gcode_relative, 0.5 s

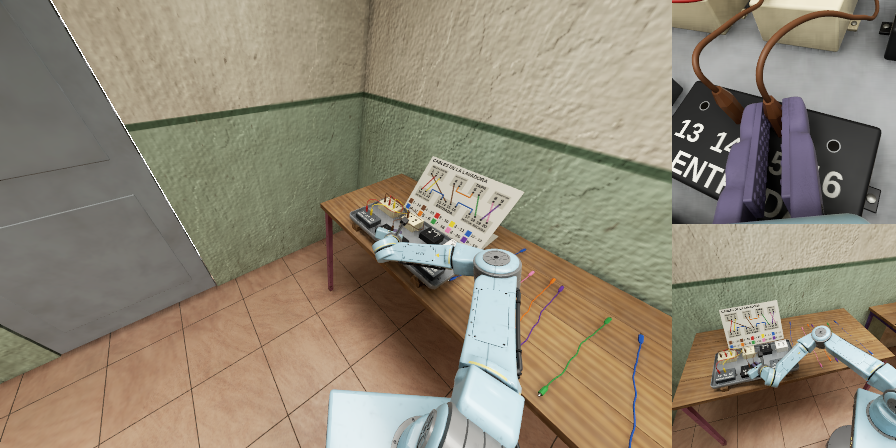R 753 -36 84, 85 -42 -31, -44 -90 0, 9. Base. Camera 25 190 736, 76 5 -65, 6 -100 0

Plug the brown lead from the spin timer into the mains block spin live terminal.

G91 G1 X-0.4 Y-1.4 Z-2.0 A0.1 B0.4 C0.0 S24.0
